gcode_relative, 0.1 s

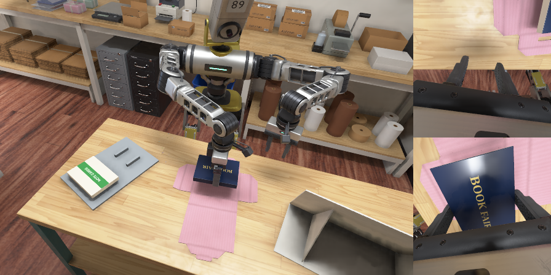R 537 51 77, -1 0 -100, 100 -6 -1, 107. L 462 246 132, 0 0 -100, -39 -92 0, 50. Base. Camera 1106 27 750, -73 -4 -68, -11 99 7

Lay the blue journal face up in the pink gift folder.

T1 G91 G1 X-0.5 Y0.6 Z0.0 A0.1 B-0.1 C0.2 S97.3
